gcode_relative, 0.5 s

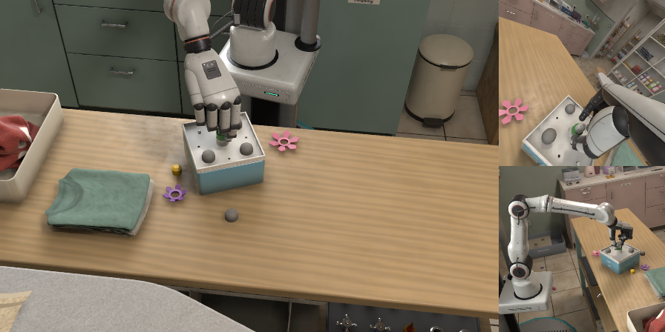R 621 111 135, 0 0 -100, 71 71 0, 20, tips 21 38 177, 21 97 178, 9 62 105, -14 57 93, -31 56 85. Camera 1607 500 1087, -66 -22 -72, -32 95 1

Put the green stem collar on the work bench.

G91 G1 X0.2 Y0.2 Z-7.1 A0.0 B0.0 C0.0 S7.8
M100 (thumb) 0.3 6.7 0.0
M100 (index) 0.4 -5.6 0.2
